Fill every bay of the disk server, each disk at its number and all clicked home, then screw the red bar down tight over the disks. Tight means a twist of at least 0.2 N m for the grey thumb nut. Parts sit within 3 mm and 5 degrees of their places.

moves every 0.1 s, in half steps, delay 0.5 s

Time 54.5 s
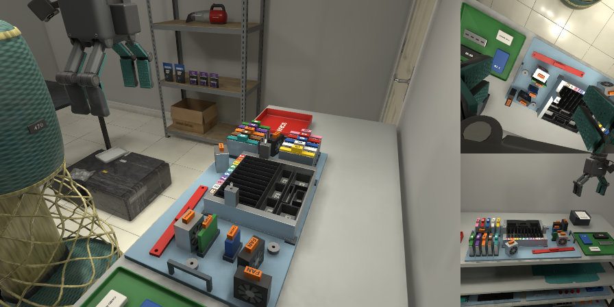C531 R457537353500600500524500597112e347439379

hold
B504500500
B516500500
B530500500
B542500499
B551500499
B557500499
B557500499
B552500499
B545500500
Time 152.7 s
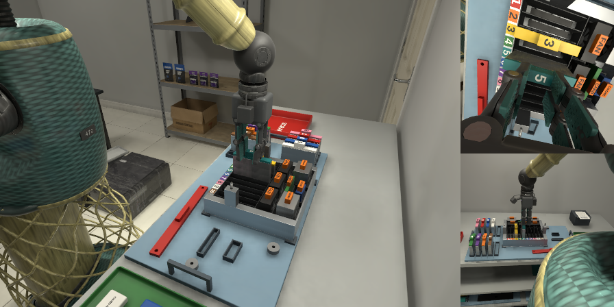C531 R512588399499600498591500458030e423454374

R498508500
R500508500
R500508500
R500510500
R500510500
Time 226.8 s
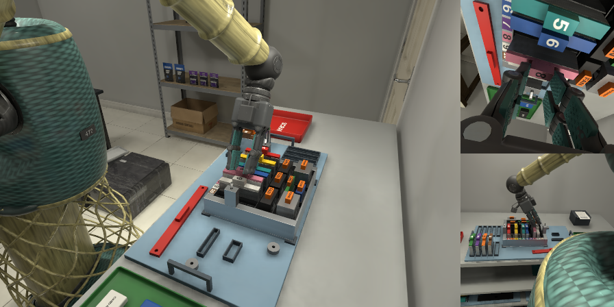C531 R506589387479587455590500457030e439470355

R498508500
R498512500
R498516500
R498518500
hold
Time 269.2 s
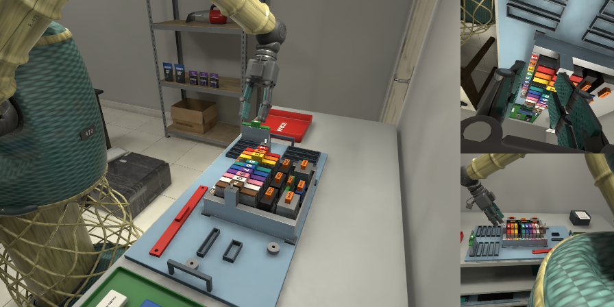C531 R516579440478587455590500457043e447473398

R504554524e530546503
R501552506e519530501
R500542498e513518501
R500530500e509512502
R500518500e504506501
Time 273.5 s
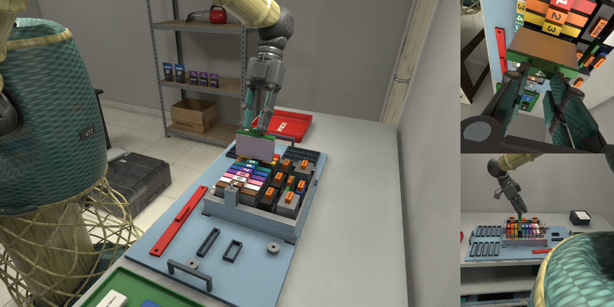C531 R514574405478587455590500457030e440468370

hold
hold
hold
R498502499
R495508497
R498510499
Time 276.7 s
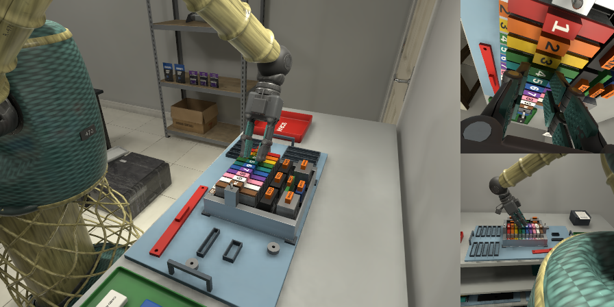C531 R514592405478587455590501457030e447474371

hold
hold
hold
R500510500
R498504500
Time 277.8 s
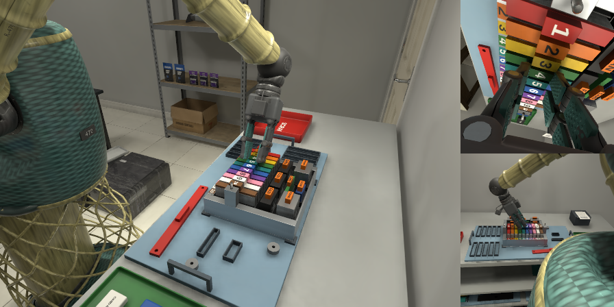C531 R514593405478587455590501457030e447475372

R498496500
hold
hold
hold
R498498500500500500514
R498500500500500500508
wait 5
R500500500
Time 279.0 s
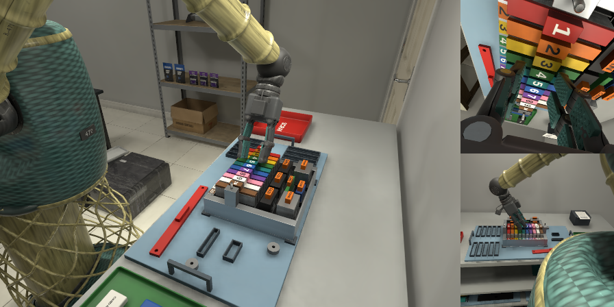C531 R514593405478587455590501457039e447474372

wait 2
R500484500e494496493
R500466498e487488489
R495450497e478478487
R486446493504500499488e468470479
R466462478509498496500e453466452
R443482461515496494500e441464422
R428494450521496493500e433468404
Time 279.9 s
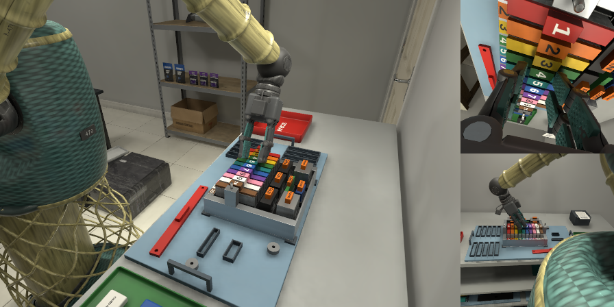C531 R514592405478587455590501457038e447474372

R423498447523498492500e426472393
R422502452521498493500e424482393
R420504454521496493500e420490394
R422504452521496493500e416496393
R424504451522498490500e411504392
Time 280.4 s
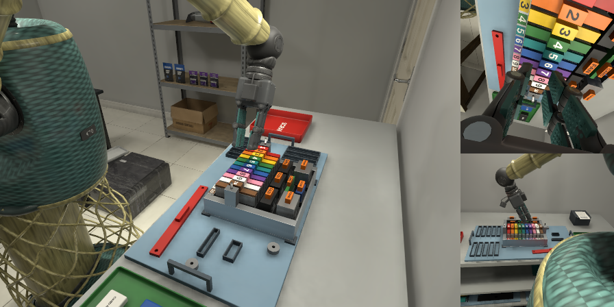C531 R505581398482591462591501459026e432464355

R428516452520498491500e416516395
R433534455521496493500
R455560470521496493500
R478582485519498493500e498544443
R493584498e528538472
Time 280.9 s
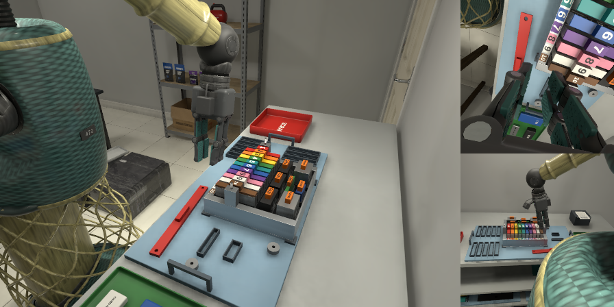C531 R483582385492598481593501463026e409462326

R498574500504500499500e541524498
R500562502e541516508
R500552502e536512512
R500540502e528502520
R499528502e520494524
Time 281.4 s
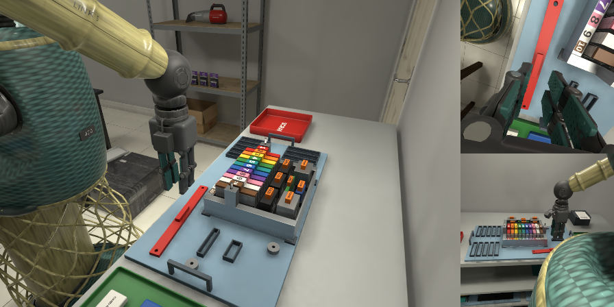C531 R471597376500600500594500465026e402471307

R499512502
hold
R500500498
R500500500500500500474
hold
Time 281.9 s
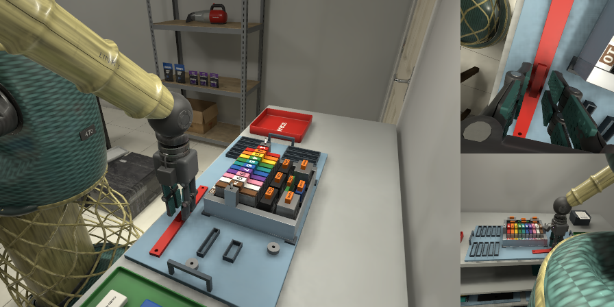C531 R471613376500600501594501465026e411473311

hold
hold
hold
hold
R500484500
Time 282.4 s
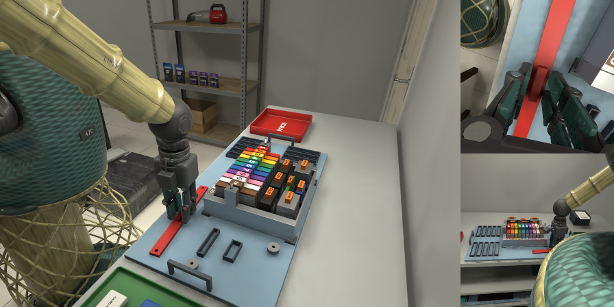C531 R470614376500600501594500465026e412473312

R500466500
R500448500e465484492
R500436502e458484488
R500422502e449482486
R498412500498502500500e443480487
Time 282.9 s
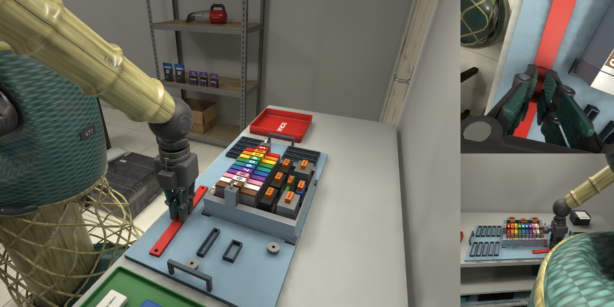C531 R471612376500600501594500465012e411473312

R501406504498504500500e447480493
R513408509500504500500e459480502
R541438525500504502500e508484523
R572470540500504502500e554492542
R587492550500504500500e575498553
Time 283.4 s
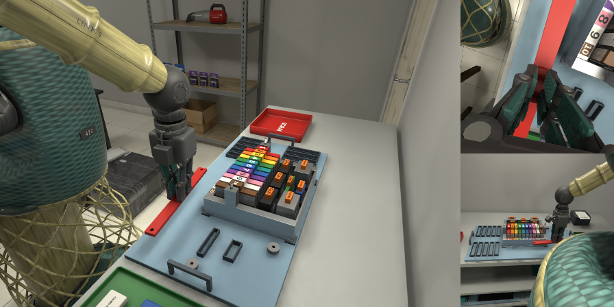C531 R470596376500600501594500465012e401469309

R587498552500504500500e577504553
R585498551500504498500e575508553
R584498549501504498500e570510550
R582500546501504498500e564512548
R576502541e559514545
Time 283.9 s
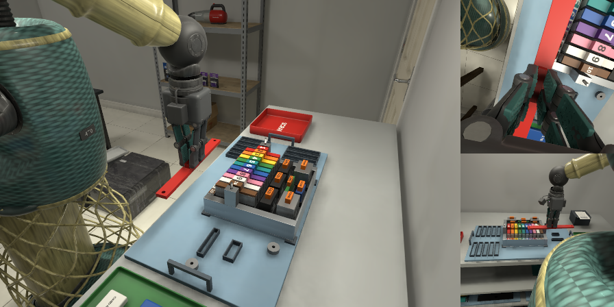C531 R484579384499600500592501461012e402464316

R557512531500502498500e550516535
R542522520
R523528511
R507526504
R500514500
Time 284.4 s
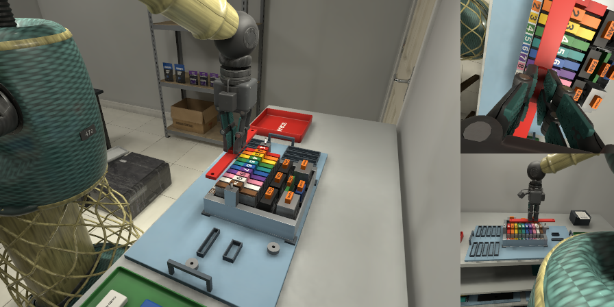C531 R504579396499600500591501458012e419467328

hold
hold
hold
R500500502
R500502502
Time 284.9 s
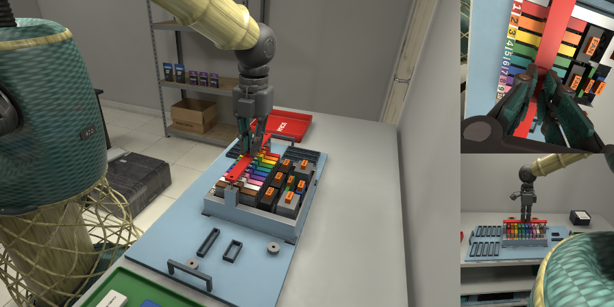C531 R512585400500600500591500457012e428470334

R500504502
R500506502
R500508502
R500506500
R500506500
R500506502
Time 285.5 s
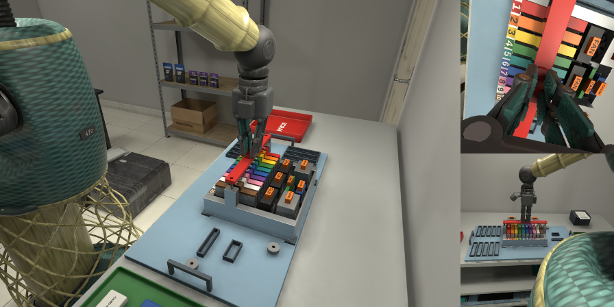C531 R512585400500600500591500457012e429470335

R500506502
R498504500e502506493
R498504500
R500506500
R502506500
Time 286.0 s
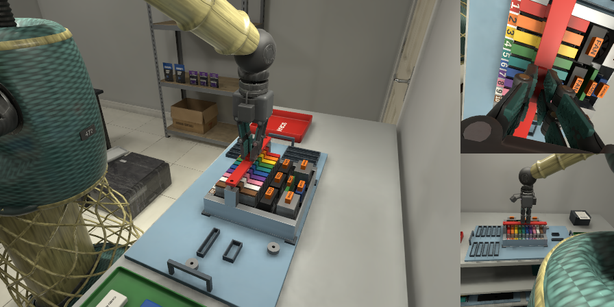C531 R512587400500600500590500457012e429471335

R502504500
R500504500
R500506500
R500508502
R498512500
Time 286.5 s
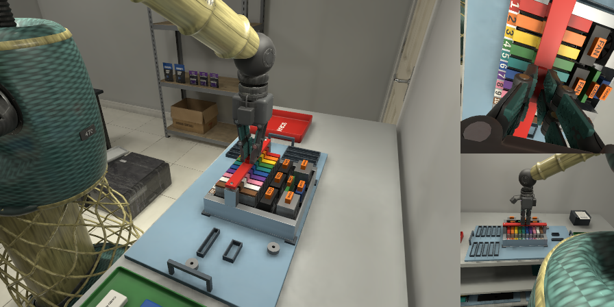C531 R512589400500600500591500457012e430472334

R500500500
hold
hold
hold
hold
hold
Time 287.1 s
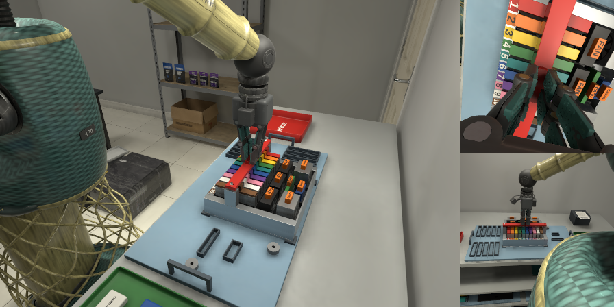C531 R512589400501600500591500458012e431472335

hold
R499500502
hold
R498502500
R500502500
R500502500
R500502502
R499504502
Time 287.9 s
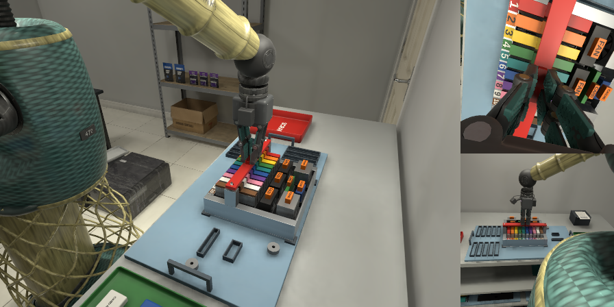C531 R512589400500600500590500457012e431472335

R498504500
R498504500
R500506500
R500508500
hold
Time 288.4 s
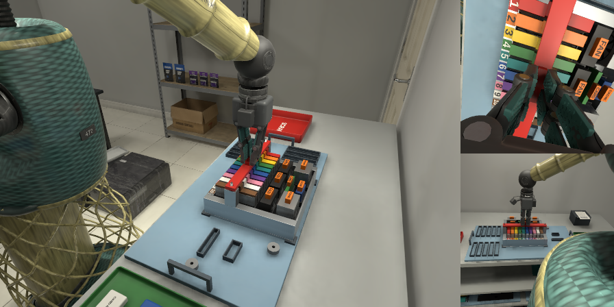C531 R512590400500600500591500457012e431472335

hold
R500506500500500500514
R500502500500500500510
hold
hold
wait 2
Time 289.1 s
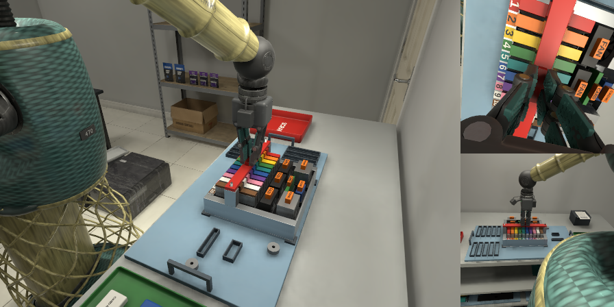C531 R512590400500600500591500458012e431472335

hold
R500482500
R501464496500500500516e485492491
R504464476e482496478
R511474452e482502469
R515486428500504500500e480510460
R516494416500506500500e480514453
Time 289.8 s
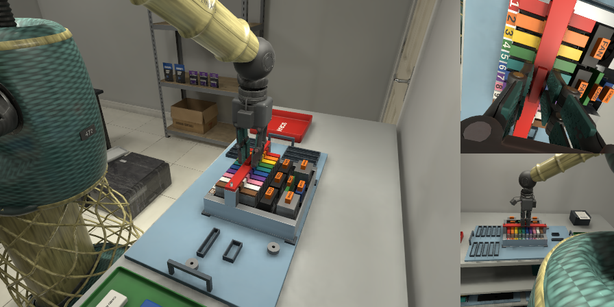C531 R512591400500600500591500457022e431472335

R516498407500506500500e480516452
R515500405498504500500e480516453
R519502402498504500500e481520455
R521504402500506500500e483522457
R520514406500506500500e488524460
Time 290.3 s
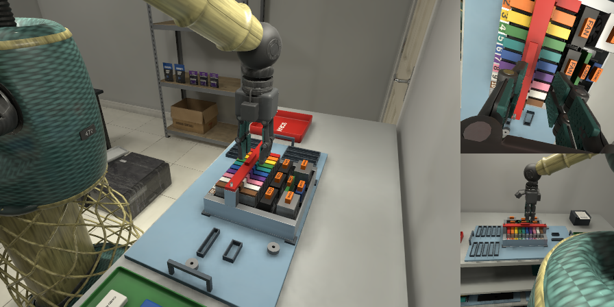C531 R515583388500600501590500456038e424472326

R518528417498506500500e498526468
R515556447498506500500e514530480
R508584475e525530492
R500590492498502499500e531530499
R498580499e527526499
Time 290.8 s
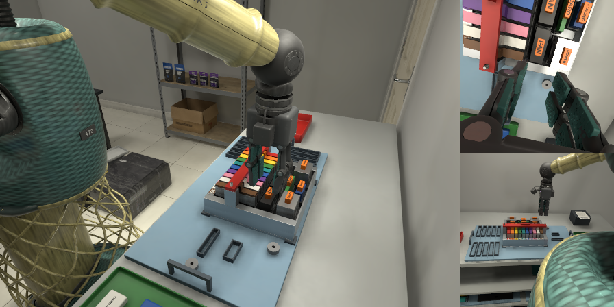C531 R520584361500600501587500451038e420478313

R496566501e523522500
R499558502e521522501
R500542502
R498532500
R498516500
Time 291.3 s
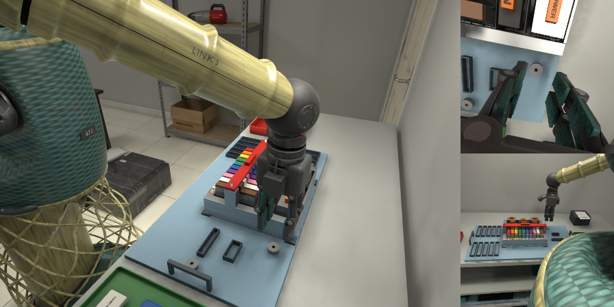C531 R522600350500600500586501448038e424485310

hold
hold
R500498502500502500462
hold
hold
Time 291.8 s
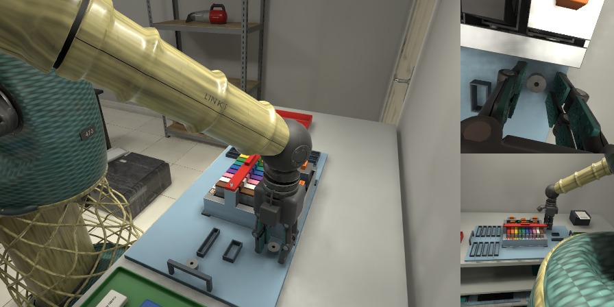C531 R522615350500600500586500448038e430491310

hold
hold
hold
R500482500
R500462500
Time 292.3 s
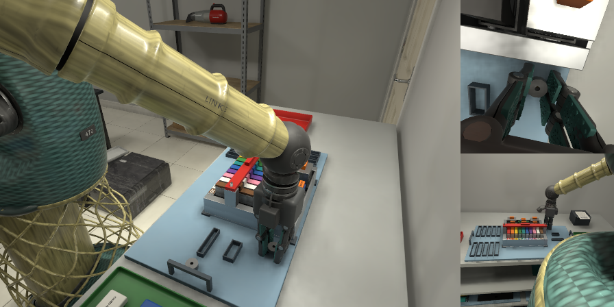C531 R522615350500600500585500447021e430491310

R499444502e478482493
R499436502500498500500
R500430498500496502500
R500428500500494502500e474478496
R500448502500482500500e481492488
R498472500500468500500e488504486
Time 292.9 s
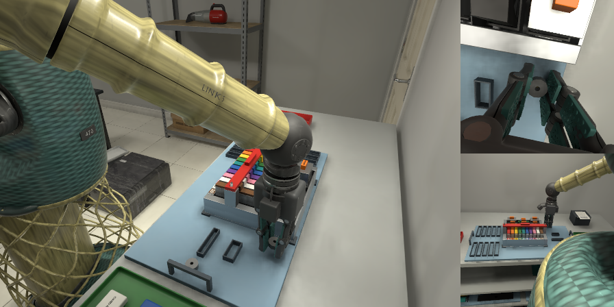C531 R522610350500600500585500448021e428489311

R500484500500464500500e492510485
R500484500500464500500e494510485
R498482500500462500500e494510485
R500482502500462500500e497510486
R500484502500464500500e497510488
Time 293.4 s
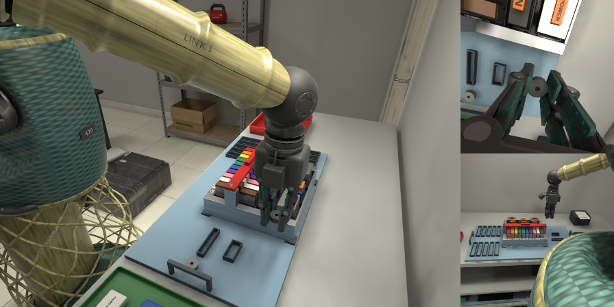C531 R521593350500600500590500457021e422484309

R499484504500464500500e495510489
R497482505500464500500e495508489
R495482505500464500500e495508489
R493484506500464500500e495508489
R492486508500464500500e495508489
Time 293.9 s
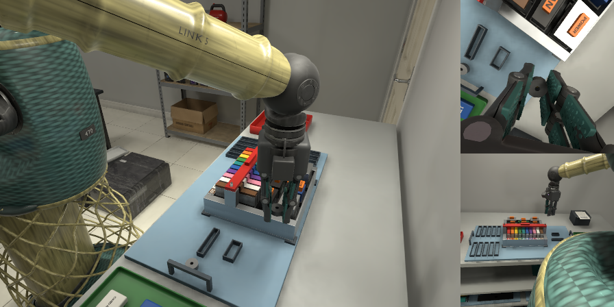C531 R521589350500600500600500492021e420486305

R492488510500464500500e496506491
R490490511500464502500e496508493
R491492513500464502500e496508491
R491492513500464500500e498508490
R489494513500464500500e498508490
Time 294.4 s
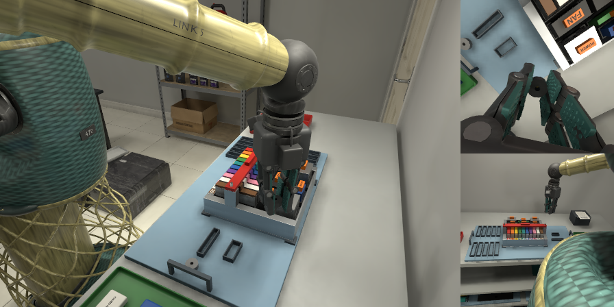C531 R520584352500600500596500529021e417489301

R487498514500464500500e498508490
R489498513500462500500e498510492
R489498513500464500500e498510492
R489498513500464500500e498510492
R487498514500464500500e498508492
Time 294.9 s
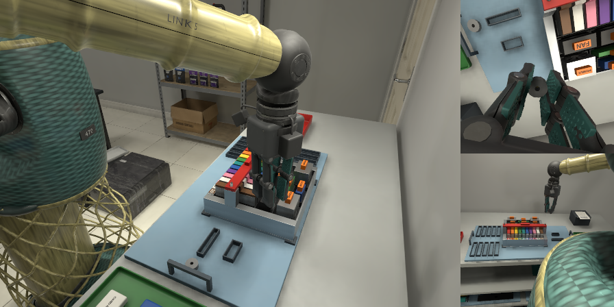C531 R518582355500600500582500558021e417490299

R487500514500464500500e498508492
R487500514500464500500e500510492
R489498515500464500500e500510492
R489500515500464500500e500510494
R489500513500464500500e500510494
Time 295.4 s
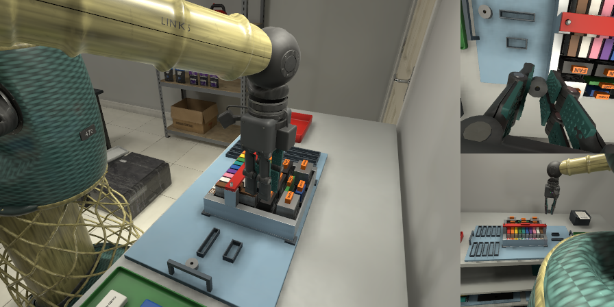C531 R515581358500600500556500583021e416493296

R489498513500464500500e500508494
R489498513500462500500e500508494
R487502516500462500500e500510494
R487502516500464500500e500510494
R487498514500464502500e501508496
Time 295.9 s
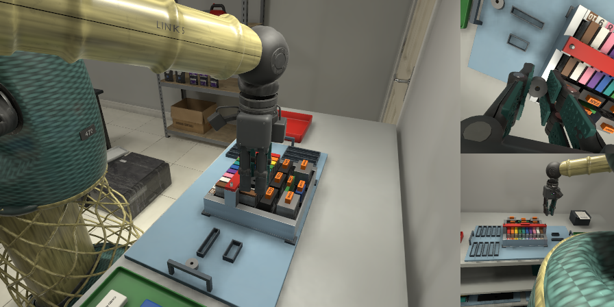C531 R511581362500600500521500598021e416496294

R487498514500464502500e501508496
R487498516500464500500e500510494
R489500515500464500500
R489500513500464500500
R489500513500464500500
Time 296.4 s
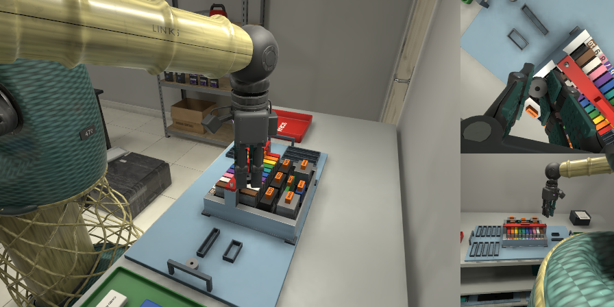C531 R508581365500600500489500599021e416498293

R489500513500464500500
R487500516500464500500e502512493
R487500516500464500500e502514493
R489502513500464500500e503512495
R489504513500462500500
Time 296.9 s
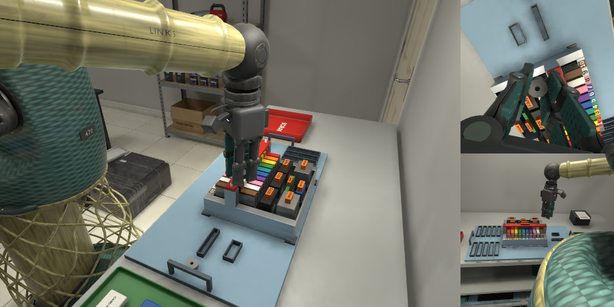C531 R505581369500600500456500590021e416500291

R491508513500462500500
R494514510500466500500
R497522505500480500500
R499524502500492500500
R499514502e503514495
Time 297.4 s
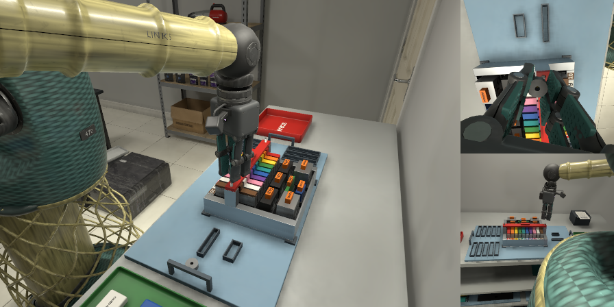C531 R501582373500600500428500569021e416502290

Re501510496
hold
R500500500
hold
R500502500
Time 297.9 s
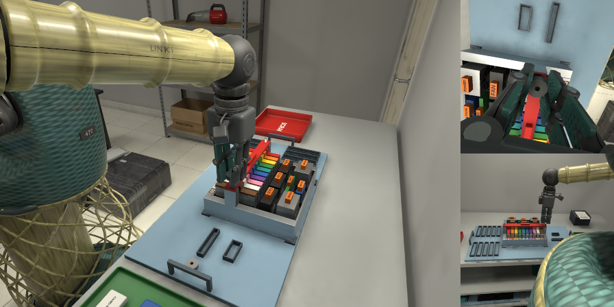C531 R500587374500600500415500552021e418505290

R498502500500500502500
R498502500
R500502500
R500504500
R498504500
R499504502
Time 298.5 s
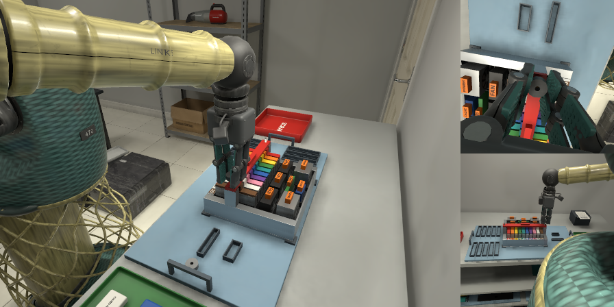C531 R500587374500600500415500552021e418506289

hold
R500502500
R500502500
R500504500
hold
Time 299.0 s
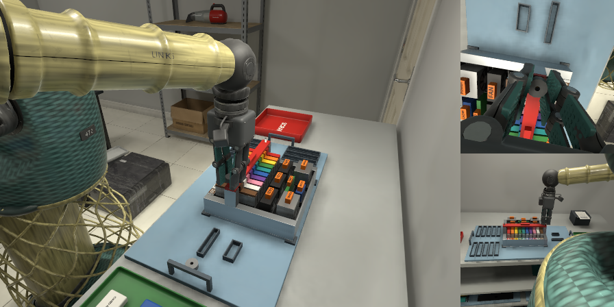C531 R500588374499600500415499552021e418506289

R500504502
hold
R500504500
R500502500
R498502499
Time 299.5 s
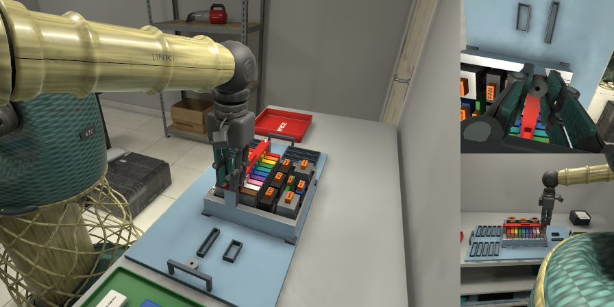C531 R500589374499600500415500552021e419507289

R500502498
R500500500
hold
hold
hold
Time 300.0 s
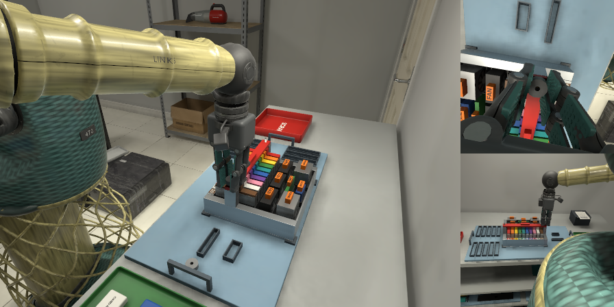C531 R500589374499600500415499552021e419507289

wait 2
R500498498
R498500499
R498500499500502500500
R498502499500524500500
R498504500500552500500
R498504500498566500500
R498502500498570500500
R498504499500572500500
